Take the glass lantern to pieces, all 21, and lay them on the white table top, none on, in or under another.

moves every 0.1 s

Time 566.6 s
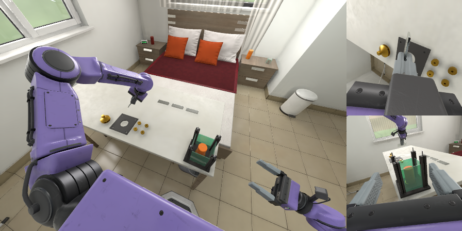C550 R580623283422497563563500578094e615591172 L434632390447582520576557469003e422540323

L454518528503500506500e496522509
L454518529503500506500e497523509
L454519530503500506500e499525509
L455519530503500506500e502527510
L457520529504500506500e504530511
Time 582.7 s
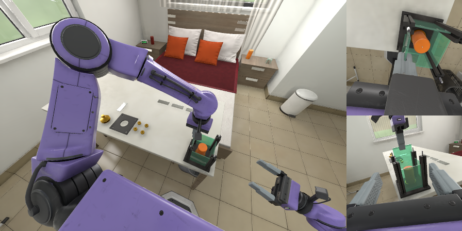C550 R580623283422496563563500578094e615591172 L526623323500600500591500458003e455525316

L500492500
L500493500
L500493500
L500493500
L500492500
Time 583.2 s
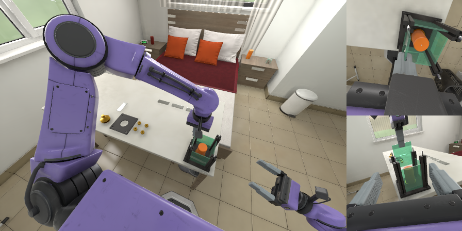C550 R580623283422496563563500578094e615591172 L526620323500600500591500458003e454524316

L501493500
L501493500
L501493500e496500501
L500492500
L500493499
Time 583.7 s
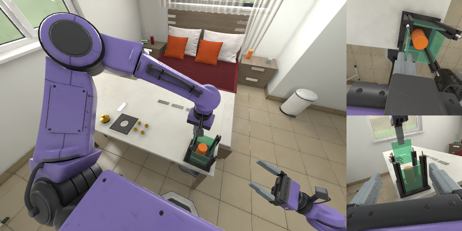C550 R580623283422497563563500578094e615591172 L526617323500600500591500458003e453523315

L500493499
L500493499
L500493500
L500493500
L499493500
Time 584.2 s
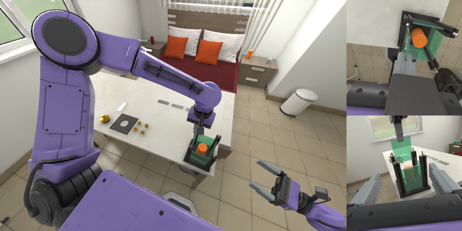C550 R580623283422497563563500578094e615591172 L526614323500600500591500458003e451522314

L499493500
L500493500
L500493500
L500493500
L500493501
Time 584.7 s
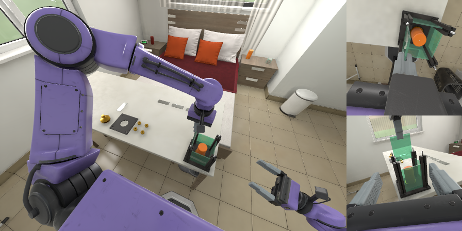C550 R580623283422497563563500578094e615591172 L526611323500600500591500458003e450521313

L500492501
L499493501
L499493500
L499494500
L500493500
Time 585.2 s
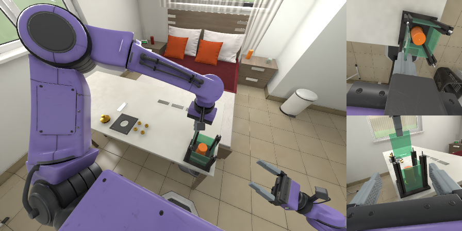C550 R580623283422497563563500578094e615591172 L526608324500600500591500458003e449520313

L500493500
L501493499
L500494499
L500494500
L500493500
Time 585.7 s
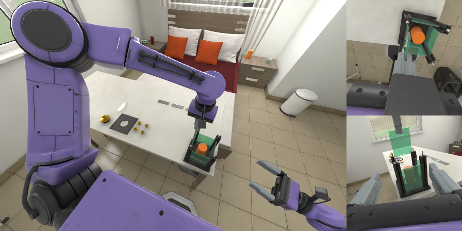C550 R580623283422496563563500578094e615591172 L526606323500600500591500458003e449519312

L500493501
L500493501e497501501
L500494501
L500494500
L500494500
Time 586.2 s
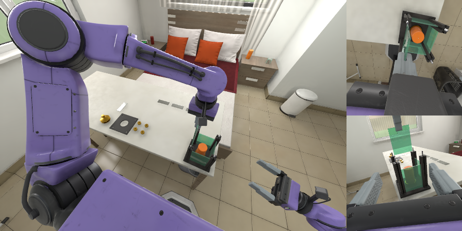C550 R580623283422497563563500578094e615591172 L526603324500600500591500458003e448519311

L500495499
L500496499
hold
hold
hold
L500493500
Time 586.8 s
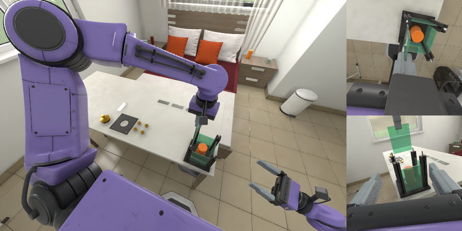C550 R580623283422497563563500578094e615591172 L526601324500600500591500458003e448519311

L499487502
L496481508503504501500
L492481515506510502500
L491487522508514503500
L490495525509516504500
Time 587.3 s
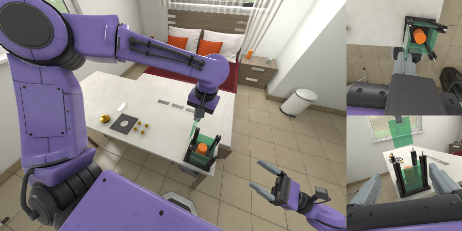C550 R580623283422496563563500578094e615591172 L525595327499600504587503452003e445517310

L490501528510517504500e495506507
L491504528510518504500
L491504528510518504500
L491503528510518504500
L492503527510517504500
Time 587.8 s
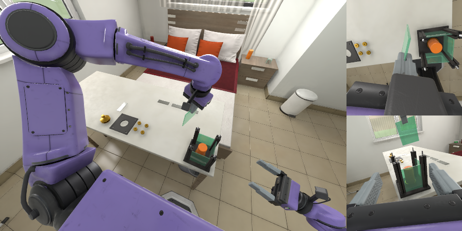C550 R580623283422497563563500578094e615591172 L520596341496598521569518430003e443520312

L492503527511517504500
L492503526511517504500e490508507
L491502526510518504500
L491503526510518504500
L491506527510518504500
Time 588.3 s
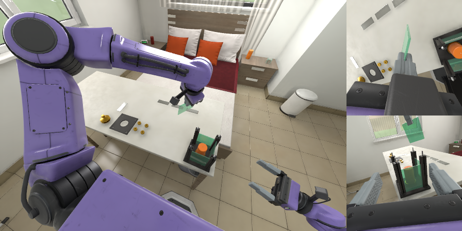C550 R580623283422497563563500578094e615591172 L516597353498593537546534418003e438523315

L493511526510517504500
L495517525510517504500
L498525523510517504500e493518513
L499531522511518504500e493521514
L498534521511518504500e494522514
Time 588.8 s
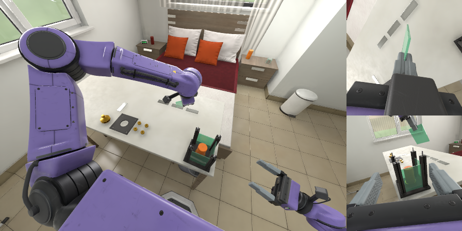C550 R580623283422497563563500578094e615591172 L514606364505586551520550415003e434530320

L498534521510518504500e494521513
L499533520510518504500e495521512
L500532519510518503500e496522511
L501532519510517503500e495522510
L500533519510517503500e496523510
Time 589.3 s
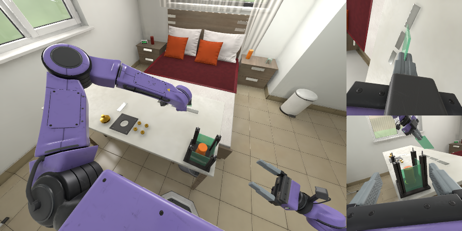C550 R580623283422497563563500578094e615591172 L514621374515577561493563423003e432540326

L499537520510517504500e497526511
L499542519509516503500
L500547513506511502500
L500548506504506501500
L500540501
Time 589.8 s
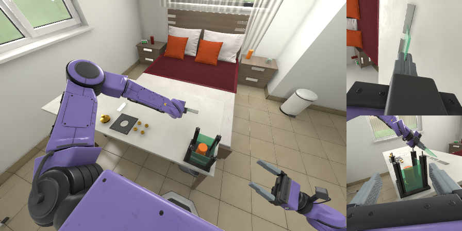C550 R580623283423497563563500578094e615591172 L514638381525571566475570433003e434552331

L500528499
L500514499
hold
L499501499
hold
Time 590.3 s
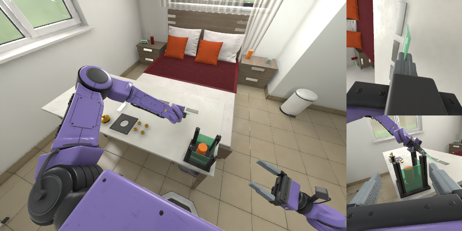C550 R580623283422497563563500578094e615591172 L514648381525570566475571434003e435557332

hold
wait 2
L501500501
L501501501
L500502500
hold
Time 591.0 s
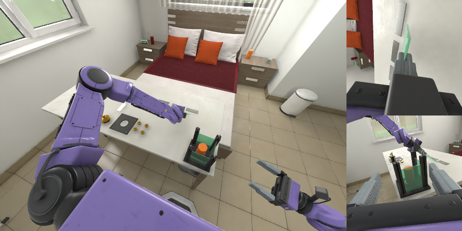C550 R580623283422497563563500578094e615591172 L514648381525571566475571434003e436557332

L499502500
L500502500
L500503500
L500503500
L500503500
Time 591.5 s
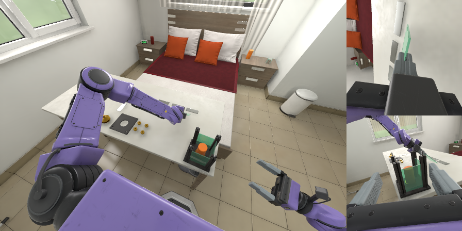C550 R580623283422497563563500578094e615591172 L514650381525571566475571434003e436558332

L500502500
L500502501
L500502501
L500503500
L500503500
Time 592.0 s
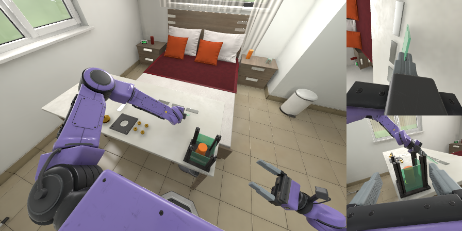C550 R580623283422497563563500578094e615591172 L514651381525571566475571434003e436558333

L500503500
L500503500
L500503499
L501503499
L500499500
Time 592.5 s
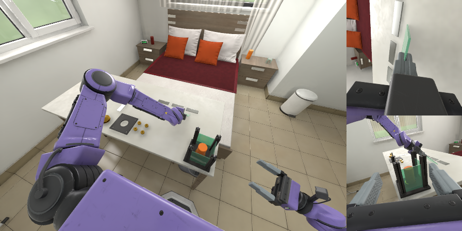C550 R580623283422497563563500578094e615591172 L514652381525570567475571435003e437559333

L500499500
hold
hold
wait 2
L500500500500500500514
L500500499500501500511
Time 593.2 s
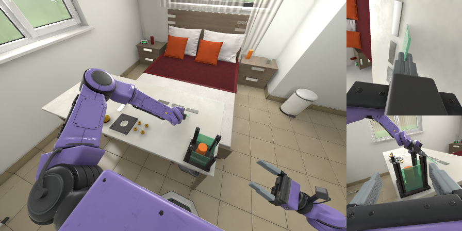C550 R580623283422497563563500578094e615591172 L514652381525571566475571434016e437559333

L500500499500501500509
hold
hold
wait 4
L500501500
L499502499
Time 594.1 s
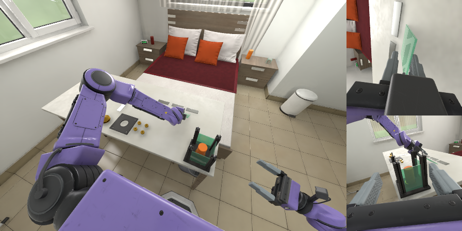C550 R580623283422497563563500578094e615591172 L514652381526571566474571434025e437559333

L499503499
L499503498
L500504498500499500500
L500505497
L499506498
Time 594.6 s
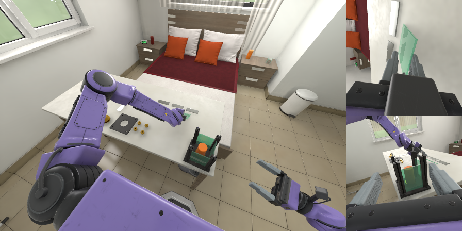C550 R580623283422497563563500578094e615591172 L514654380525571566475571434025e437560333

L499506498
L498506498
L498505497
L498506497
L499506497
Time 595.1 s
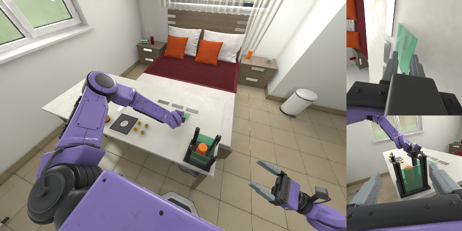C550 R580623283422497563563500578094e615591172 L513657379525571566475571434025e437562333

L499506497
L499505498
L498506497
L498506497
L499506497
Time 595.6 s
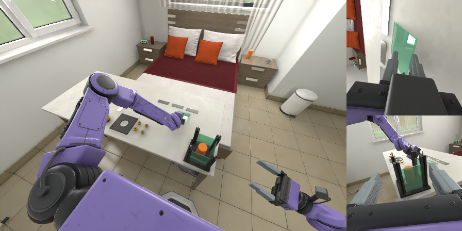C550 R580623283422497563563500578094e615591172 L513660378525571566475571434025e437564334

L499505498
L500505498
L499505498
L499506498
L499506498
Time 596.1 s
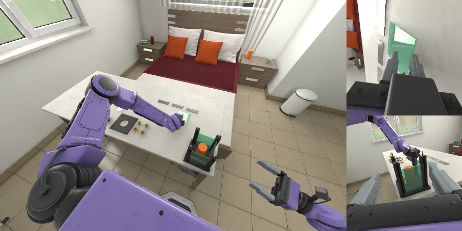C550 R580623283422497563563500578094e615591172 L512662377525571566475571434025e438565334

L500506498
L500505498
L500505498
L500505499
L500504499
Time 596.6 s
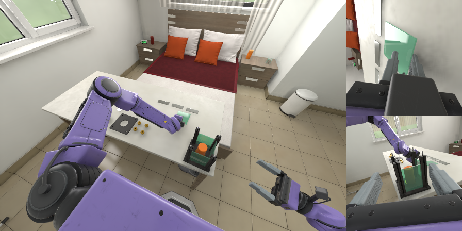C550 R580623283422497563563500578094e615591172 L512665376525571566475571434025e438567334

L500503499
hold
hold
hold
L499499499
hold
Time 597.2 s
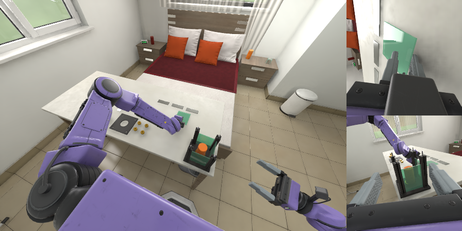C550 R580623283422497563563500578094e615591172 L512665376525571566475571434025e439568334

L498499497
L498500495
L498500495
L498500495
L499500495
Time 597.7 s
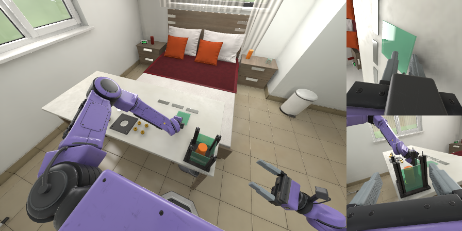C550 R580623283422497563563500578094e615591172 L511665374525571566475571434025e438567334

L499500494
L498500494
L497500494
L497500495
L498501495
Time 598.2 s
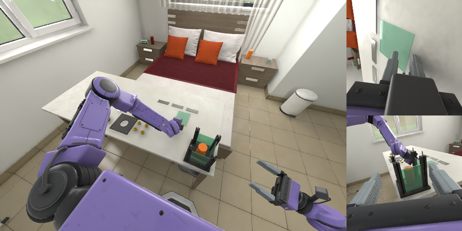C550 R580623283422497563563500578094e615591172 L511665371525571566475571434025e437567334

L498500495
L498500495
L497500495
L497501494
hold
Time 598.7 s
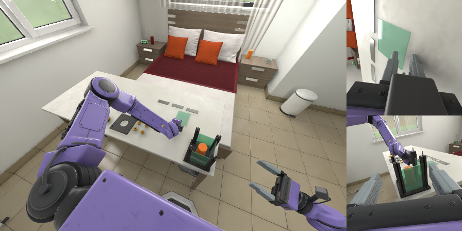C550 R580623283422497563563500578094e615591172 L509666369525571566475571434025e436568334

L499500497
hold
hold
hold
L500494500
L500485500
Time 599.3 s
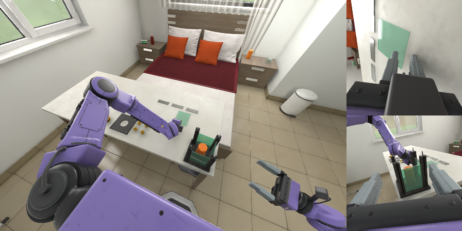C550 R580623283422497563563500578094e615591172 L509664368525571566475571434025e436567334

L501471500499500500500e491482497
L503458499497500501500e487471494
L504448496493501503500e489461491
L505444493488501505500e493453487
L506444491484501507500e496451485
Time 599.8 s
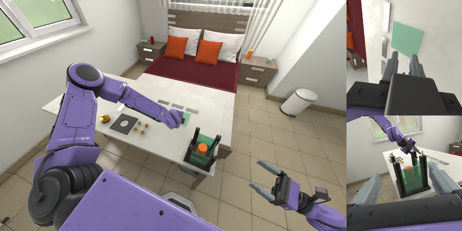C550 R580623283422496563563500578094e615591172 L511644367523578559471563428025e431553331

L506447488481501508500e499456484
L507450486480502509500e501464485
L509452484479502509500e505473488
L518458478479502509500e516480493
L529465471480501508500e528485497
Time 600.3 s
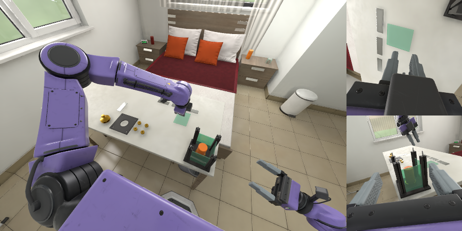C550 R580623283422497563563500578094e615591172 L514624361514593535464538415025e432538325

L538478462482501507500
L543489456484501506500
L545495452486502506500
L545497452487501505500e548501497
L542503455488501505500e547507498
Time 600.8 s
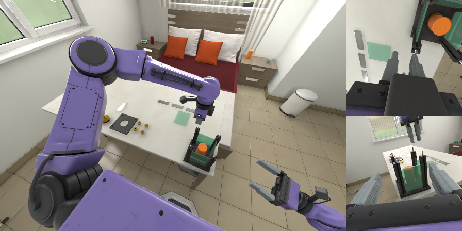C550 R580623283422496563563500578094e615591172 L535618340504599509460510409025e452535324

L538512460489501504500e543513499
L528528471492501503500e535518501
L517539483e524522504
L507538493e514519505
L501529498
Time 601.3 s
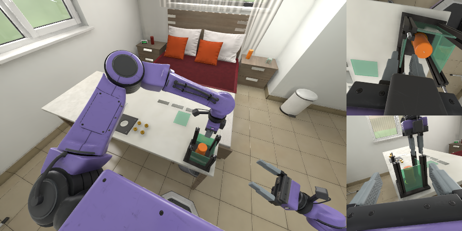C550 R580623283422497563563500578094e615591172 L544631330500600500459500409025e467542324

L499516500
hold
hold
hold
hold
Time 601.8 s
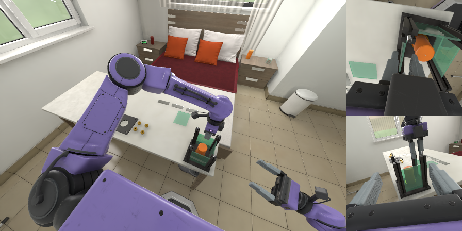C550 R580623283422496563563500578094e615591172 L544634330500600501459501409025e468544325

L499501501499500500497
L499503501
L499507501
L500510501500500500495
L500512501
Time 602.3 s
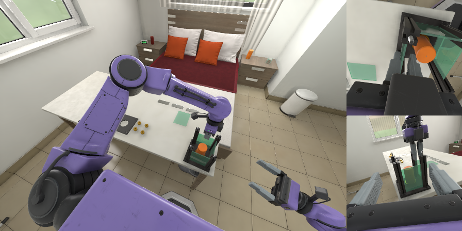C550 R580623283422497563563500578094e615591172 L544637330500600500459500409017e468545326

L499512501500500500497
L499512501
L499511501
L500508502
L500505502
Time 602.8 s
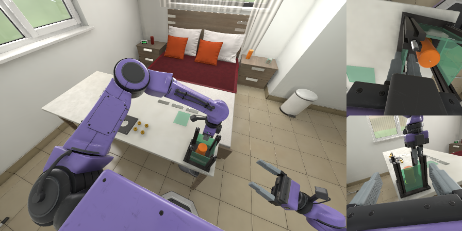C550 R580623283422497563563500578094e615591172 L544642331500600499459499409014e469548326

hold
hold
hold
L500500500500500500495
hold
L500500500500500500497
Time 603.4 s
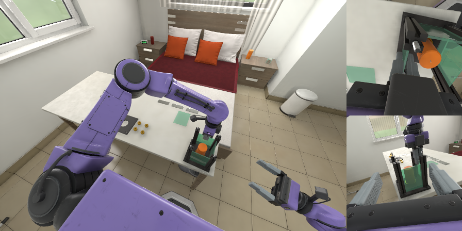C550 R580623283422497563563500578094e615591172 L544642331500600500459500409009e469548326

hold
L500500500500500500497
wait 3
L500499500
L499498500500500500504
L499496500
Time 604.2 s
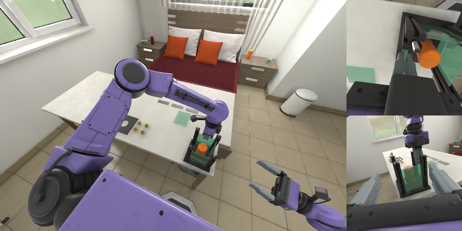C550 R580623283422497563563500578094e615591172 L544642331500600499459499409003e469548326

L500494501
L500493500
L500492500
L500492500
L500493500
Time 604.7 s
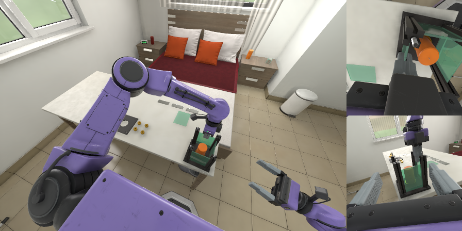C550 R580623283422496563563500578094e615591172 L544639331500600499459499409003e469547326

L500493500
L500493500
L500494500
L500494500
L500493500
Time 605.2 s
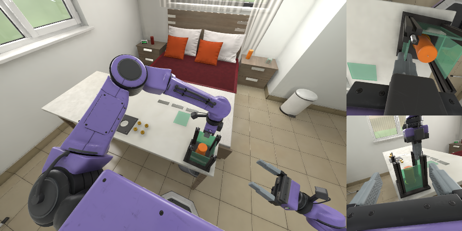C550 R580623283422496563563500578094e615591172 L544636331500600499459499409003e468545325

L500492500
L500493500
L499493500
L499493500e497500501
L499493500
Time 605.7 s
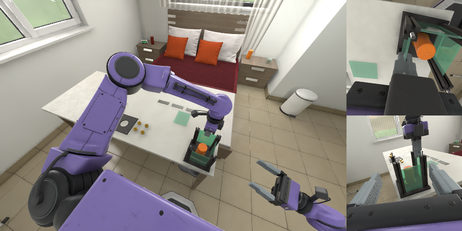C550 R580623283422496563563500578094e615591172 L544633331500600500459500409003e467544325

L500493500
L500492500
L501492500
L500492500
L500493501
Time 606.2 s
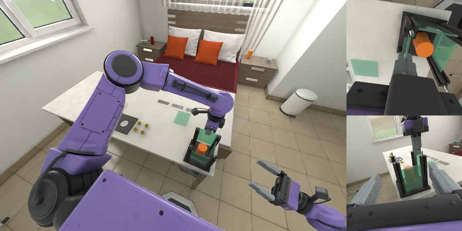C550 R580623283422496563563500578094e615591172 L544630331500600499459499409003e466542325

L500493501
L500493501
L500492501
L500492501
L500492501
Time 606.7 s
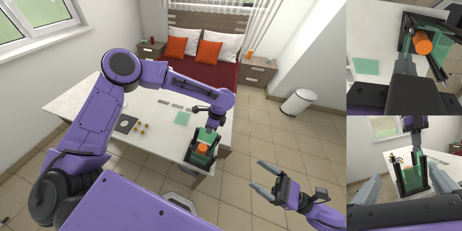C550 R580623283422496563563500578094e615591172 L544627331500600499459499409003e466541324

L500492501
L501492501
L501492501
L500493501
L500493501
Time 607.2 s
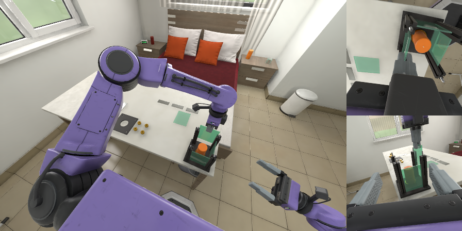C550 R580623283422496563563500578094e615591172 L544623331500600499458499409003e465539324

L500493501
L500492501
L500492501
L501493501
L501493500
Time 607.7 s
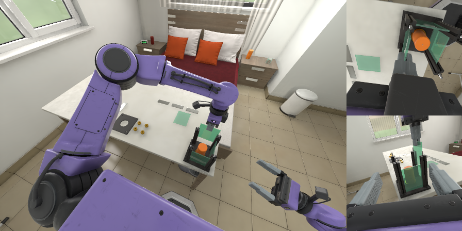C550 R580623283422496563563500578094e615591172 L544620331500600499458499409003e465538323

L501493500
L501493500
L501493500
L500493500
L500493500
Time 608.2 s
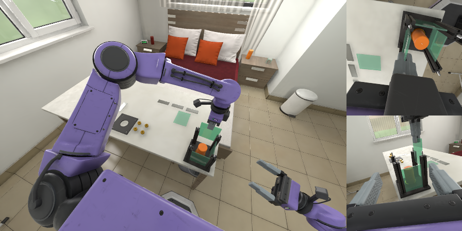C550 R580623283422497563563500578094e615591172 L544617331500600499459499409003e465537322

L500493500
L500493500e497500501
L499493500
L499494500
L500494500
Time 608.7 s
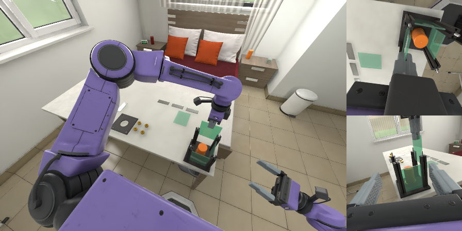C550 R580623283422496563563500578094e615591172 L544614331500600499458499409003e464536322

L500494500
L500493500
L500493500
L500493500
L499493500
